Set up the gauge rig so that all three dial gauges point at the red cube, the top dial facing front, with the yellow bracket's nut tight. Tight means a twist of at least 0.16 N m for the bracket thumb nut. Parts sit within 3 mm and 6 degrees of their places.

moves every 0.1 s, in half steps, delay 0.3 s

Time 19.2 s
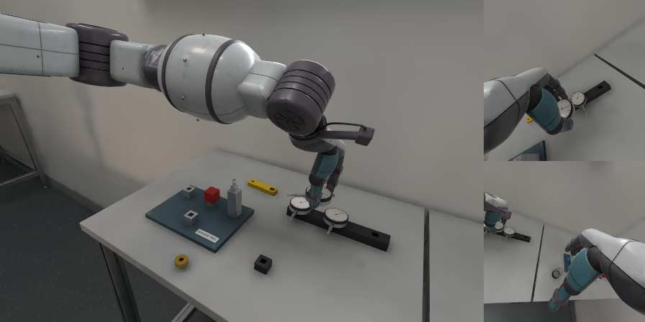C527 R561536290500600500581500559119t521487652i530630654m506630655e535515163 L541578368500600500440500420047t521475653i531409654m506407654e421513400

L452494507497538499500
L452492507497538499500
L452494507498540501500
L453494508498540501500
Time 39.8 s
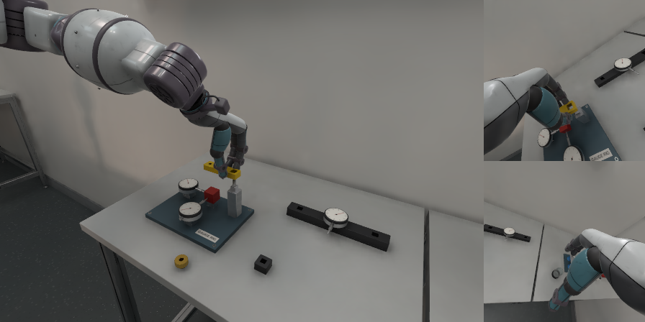C527 R561535289500600500581500559119t521487652i530630654m506630655e535515163 L491573388500600500444500417020t522463653i530423654m506423654e374496416

L500502500500498500500
L503506501499496503500
L503508501
L503510501501498502500t502478493i499514495m500508496
L500512500
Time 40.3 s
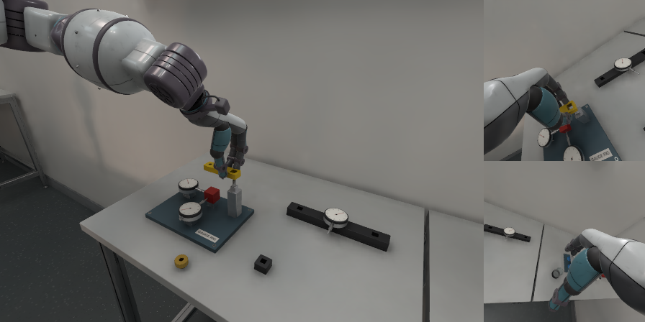C527 R561535290500600500581500559119t521487652i530630654m506630655e535515163 L492574388500600500444500417020t522463653i530423655m506423655e374496416

L499512498
L499510498
L500510500t503477493i500515495m501508497
L500510500
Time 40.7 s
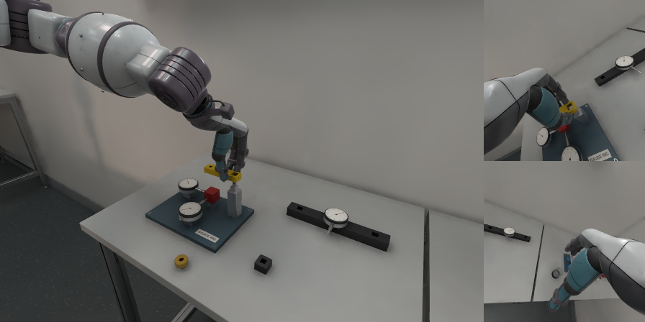C527 R561536290500600500581500559119t521487652i530630654m506630655e535515163 L492576388498600500446499416020t522464653i530423654m505423654e376497415

L500510500
L500510500
L498510501
L498510501
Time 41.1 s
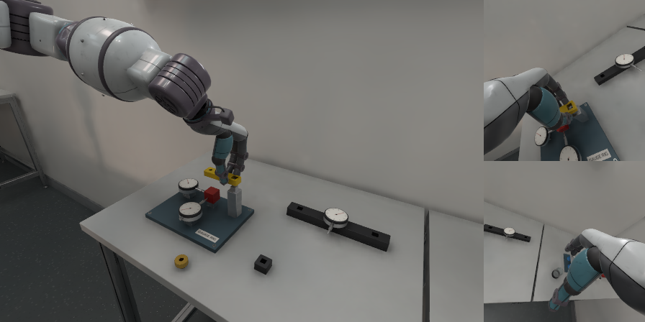C527 R561535290500600500581500559119t521487652i530630654m506630655e535515163 L492578388498600500446499416020t522463653i530423654m506423654e376498415

L500510500
L499512498
L500512500e502500499
L500510500e502498499
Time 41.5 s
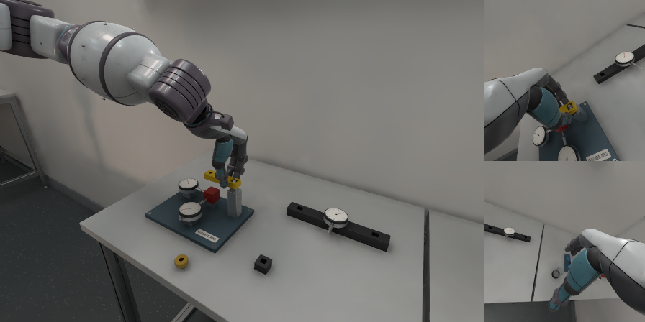C527 R561535290500600500581500559119t521487652i530630654m506630655e535515163 L492580388498600500446499416020t522463653i530423654m506423654e376500415

L500508500e502500499
L500508500e501504502
Le501502502
hold
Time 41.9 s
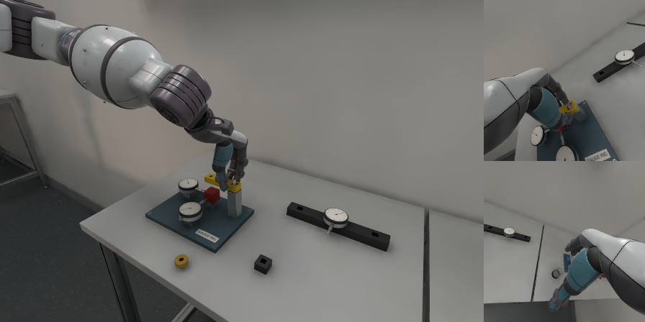C527 R561535290500600500581500559119t521487652i530630654m506630655e535515163 L492582388498600500446499416020t522464653i530423654m506423654e376500415

L500502500
Lt501480494i500513496m500507497
Lt500492498i500505499m500503499
L500500500t500501500i500499500m500499500
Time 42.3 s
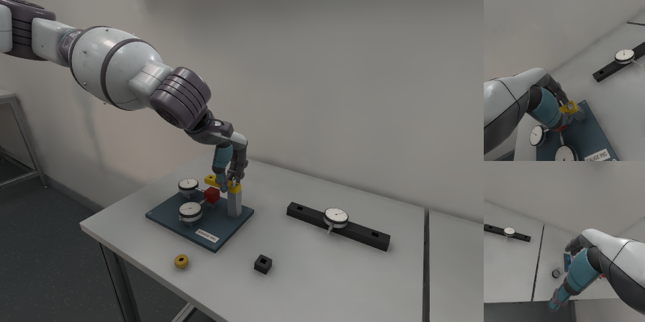C527 R561535289500600500581500559119t521487652i530630654m506630655e535515163 L492583388498600500446499416020t522464653i530423654m506423654e377500415

hold
Li500499500m500499500
Lt501500500m500499500
L500498500t500502500i500498500m500498500
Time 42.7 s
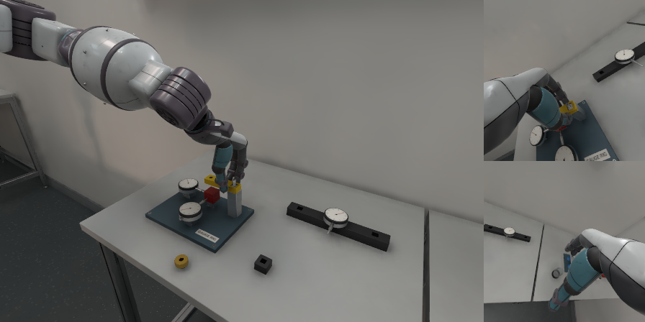C527 R561536289500600500581500559119t521487652i530630654m506630655e535515163 L492583388498600500446499416022t522465653i530422655m506422655e377500415

L500480500t500506500i500493500m500494500
L498454497t500509500i500490500m500491500
L489438479499496498500t500505500e497472502
L477438456500490500500i500497500e504472500
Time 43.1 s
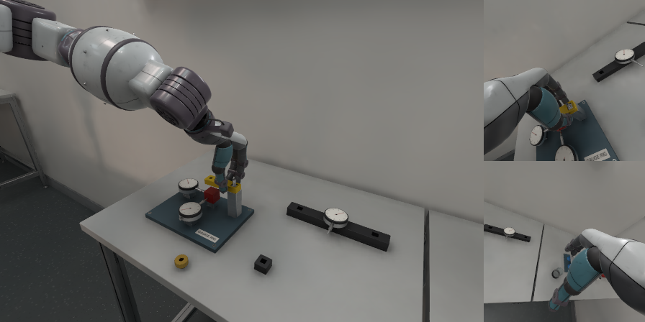C527 R561535290500600500581500559119t521487652i530630654m506630655e535515163 L492583388498600500446499416026t522466653i530421655m506420655e377500415

L466468434500484500500e518492498
L460504421500480500500e530512495
L454542416499480503500e541532493
L458546418501482502500e544536491
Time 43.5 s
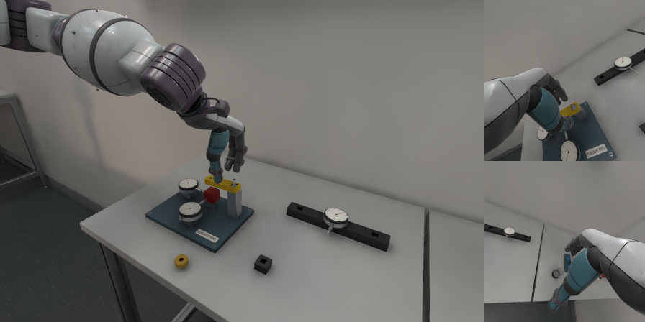C527 R561536290500600500581500559119t521487652i530630654m506630655e535515163 L489572384499600499448499414042t522473653i530411655m506411655e376496416

L456556419501482502500e547544489
L454560420500482500500e551552487
L458558422500482500500e551556484
L461562427499484503500e551562480
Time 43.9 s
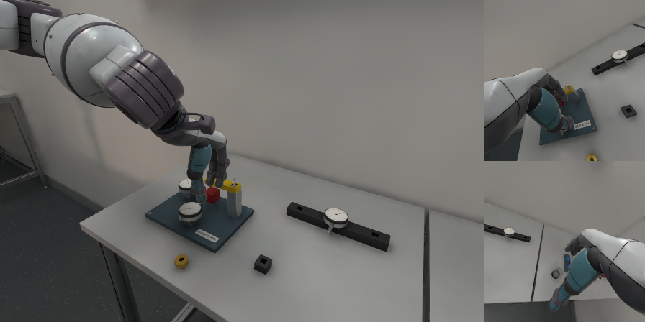C527 R561535290500600500581500559119t521487652i530630654m506630655e535515163 L481576367500600500461500408041t522473653i530411655m506411655e382500414

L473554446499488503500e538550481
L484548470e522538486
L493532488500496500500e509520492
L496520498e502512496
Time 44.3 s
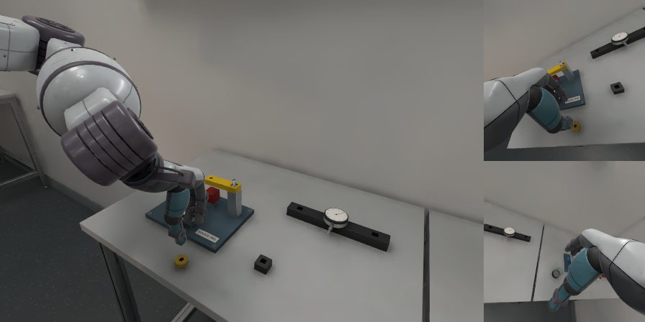C527 R561535289500600500581500559119t521487652i530630654m506630655e535515163 L472589351501600500473500404041t522473653i530411655m506411655e393512411

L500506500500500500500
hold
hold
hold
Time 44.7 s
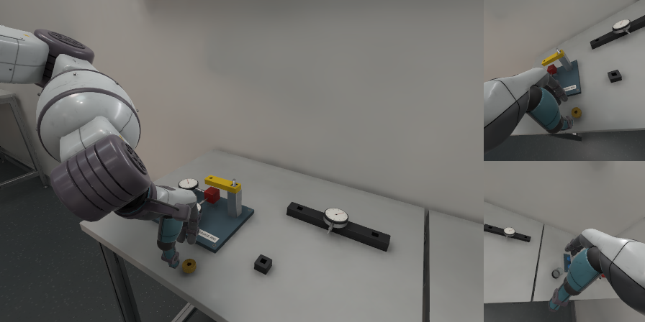C527 R561535290500600500581500559119t521487652i530630654m506630655e535515163 L469596347500600500477500403041t522473653i530411655m506411655e395518409

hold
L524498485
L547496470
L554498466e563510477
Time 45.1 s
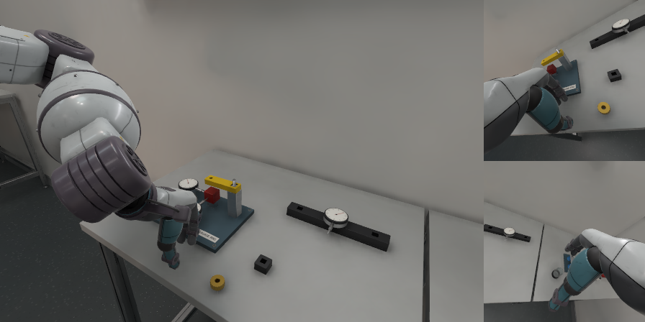C527 R561535289500600500581500559119t521487652i530630654m506630655e535515163 L469597347500600500476500403041t522473653i530411655m506411655e396518409

L545502469e553506479
L527502483e530504488
hold
hold
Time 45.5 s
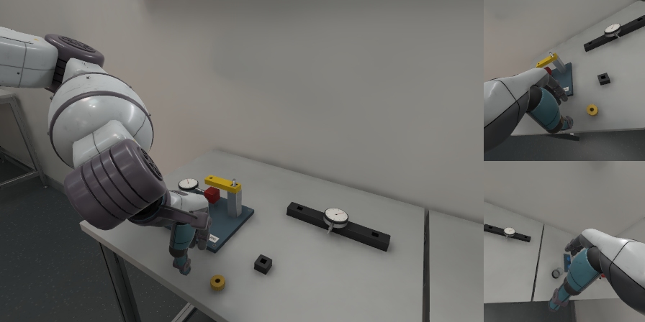C527 R561535290500600500581500559119t521487652i530630654m506630655e535515163 L477596342500600500476500403041t522473653i530411655m506411655e404520406

hold
L519500485
L538500474e542504481
L543502471e555488479
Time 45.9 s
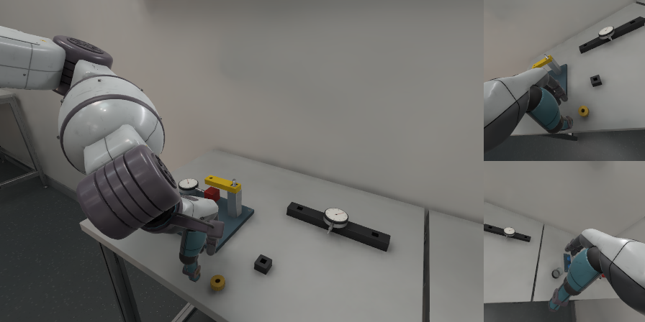C527 R561535290500600500581500559119t521487652i530630654m506630655e535515163 L480596340500600500476500403041t522473653i530411655m506411655e408520404

L536504478e551472484
L519502485e532478491
hold
L498500501
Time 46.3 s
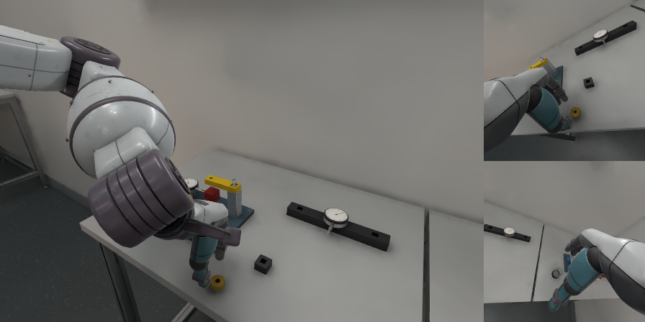C527 R561535289500600500581500559119t521487652i530630654m506630655e535515163 L486596336500600500476500403041t522473653i530411655m506411655e416520401

hold
L500502500
L502516499
L500530500500502500500t499499500i500501500m500501500
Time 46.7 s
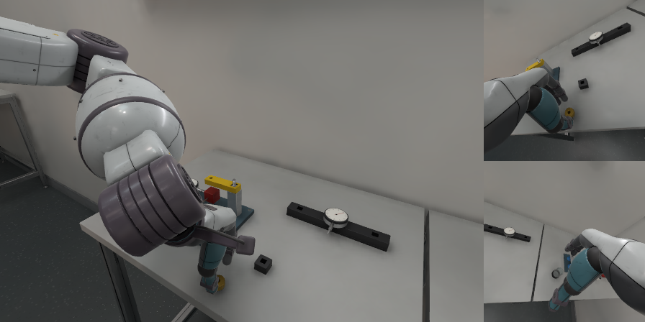C527 R561535290500600500581500559119t521487652i530630654m506630655e535515163 L488597334500600500476500403041t522473653i530411655m506411655e420517399

L500534500
L501530502t500497500i500502500m500502500
L500520500t500494500i500505500m500505500e502506499
L500508500t500491500i500508500m500508500e502498499
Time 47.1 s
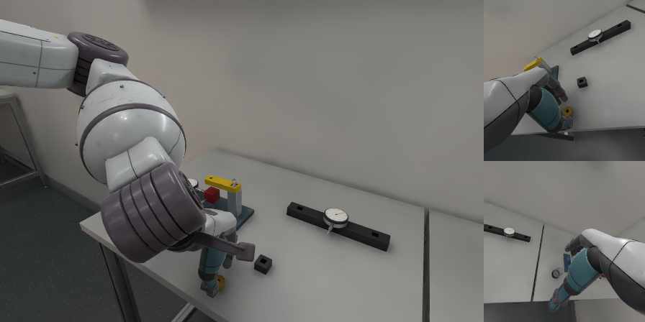C527 R561536289500600500581500559119t521487652i530630654m506630655e535515163 L488600334500600500476500403041t522473653i530412655m506411655e420519399

Lt500490500i500506500m500506500e500496500
Lt500496500i500506500m500506500
Li500505500m500505500
Lt501492498i500507498m500503499
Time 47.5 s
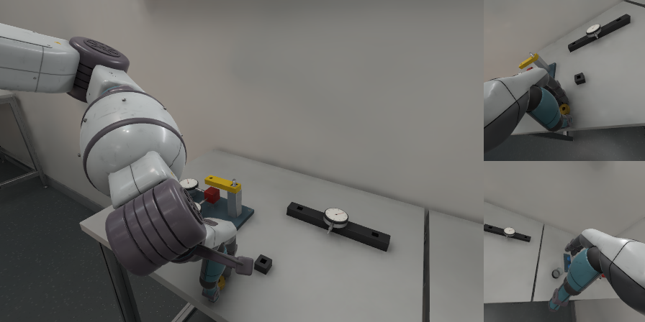C527 R561536290500600500581500559119t521487652i530630654m506630655e535515163 L488604334500600500475500403030t521467653i530417655m506417655e420521399

L500496500t502481494i499511496m500504497
L500488500t502478493i499512495m500504497
L500462504499498498500t502481494i499511496
L500436512500494500500t502481494i500514496m501507498e499462513
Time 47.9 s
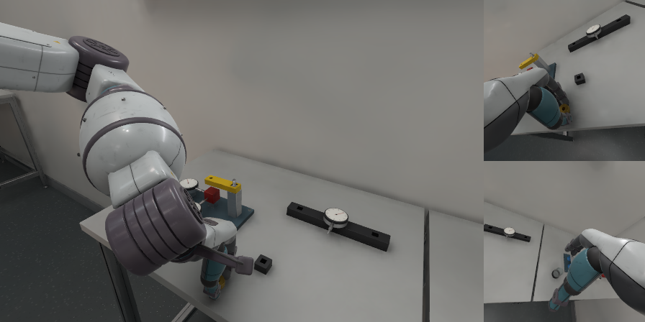C527 R561536290500600500581500559119t521487652i530630654m506630655e535515163 L488604334500600500475500403021t521464654i530422655m506423655e420521398

L503418531500484500500t502479493i500514495m501509497e508418516
L506414551500476500500t502477493i499515495e509386518
L511422569500468500500t503477492i499515495e501382516
L511438578499462503500t503478493i499514496e491408513
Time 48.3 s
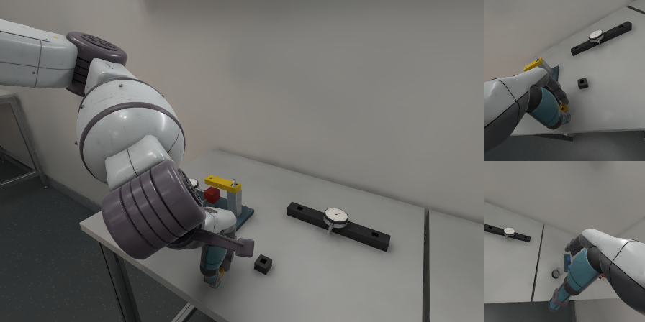C527 R561535290500600500581500559119t521487652i530630654m506630655e535515163 L488597335500600499477500403017t521460652i530423654m505421654e419517400

L511450581499460503500t502479493i500513496e485432510
L511460581501460502500t502480494e485438507
L511468581501462502500t502482494i499512496m501508497e485452507
L511470581501462502500i499511496e487456506
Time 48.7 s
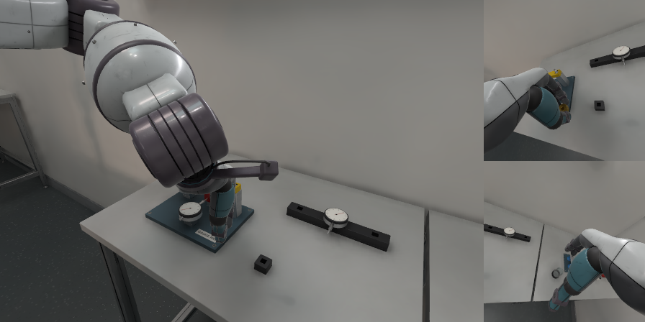C527 R561536289500600500581500559119t521487652i530630654m506630655e535515163 L490581348501600499499499400017t521460653i530424654m505422654e419496404

L511472581501462502500t502483495m501507498e489454502
L514470581502462499500t502484495i499510497e491460501
L512476580500462500500e496458498
L506488574501462502500m500507497e501470497
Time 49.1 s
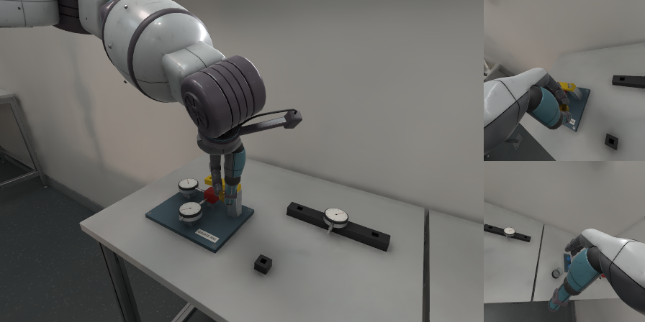C527 R561536290500600500581500559119t521487652i530630654m506630655e535515163 L492574365500600499527499404017t521460653i530424654m506422654e415485405

L509498556502474499500e502486496
L503518531500486500500t501485496
L501522513501494502500
L502514503t501488497i500508498m501505498
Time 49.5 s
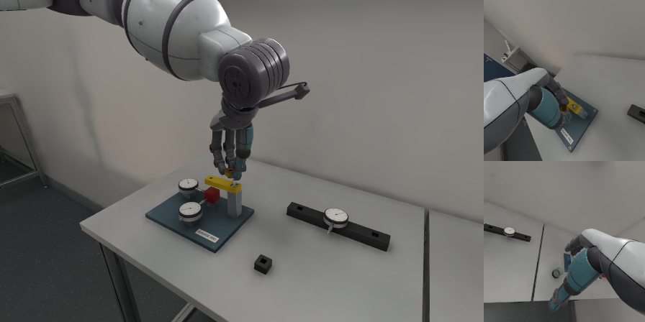C527 R561536290500600500581500559119t521487652i530630654m506630655e535515163 L494569382501600499553499415018t522460653i530423654m506422655e414477405

L502506499502500499500t501490497i500506498
L500502500
hold
Lt501489497
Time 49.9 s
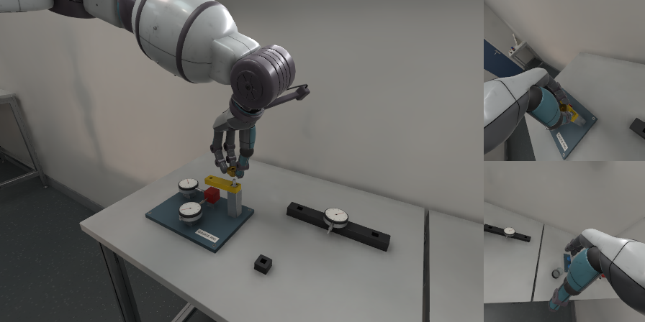C527 R561536290500600500581500559119t521487652i530630654m506630655e535515163 L495573386500600500559500419018t522461653i530423654m506422654e415478405

Lt501488496
Lt501487496i499507498
Lm500505498
L502502499t501486497i499508498
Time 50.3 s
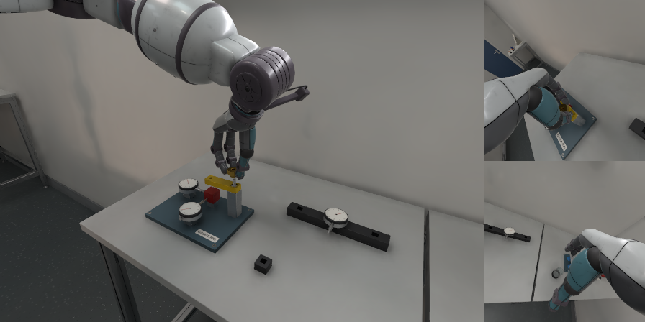C527 R561535290500600500581500559119t521487652i530630654m506630655e535515163 L495573386501600500559500419018t522461653i530424654m506422654e414479405

L503506498t501486496m500506498
L502510499i500509497
L503510501
L501510502t501488497i500508498
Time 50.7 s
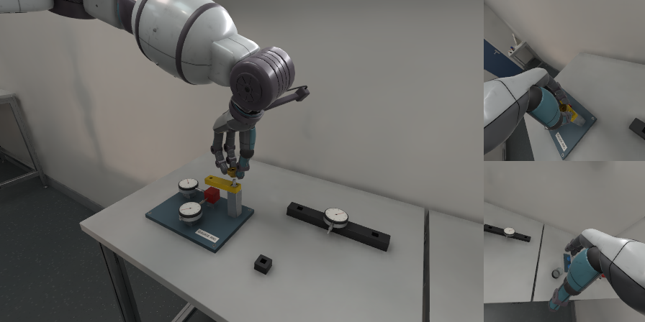C527 R561535290500600500581500559119t521487652i530630654m506630655e535515163 L495573386501600500558500419018t522461653i530423654m506422654e415479405

L500510500
L499510498i499507498m500505498
L499510498t501488497
L500510500t501489497i500506498
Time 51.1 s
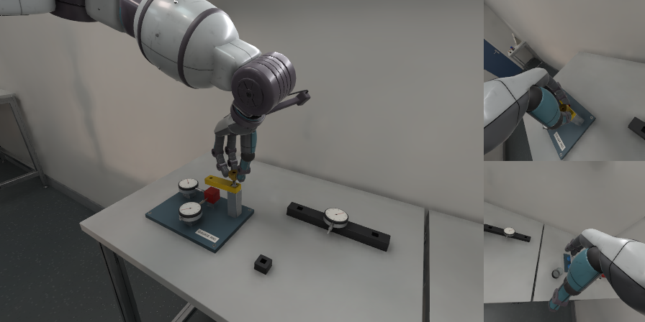C527 R561536290500600500581500559119t521487652i530630654m506630655e535515163 L496575386501600500558500419018t522461653i530424654m506422654e415480405

L500510500i500506498
L500508500
Lt500489497m501504499
Lt500487497i499507498
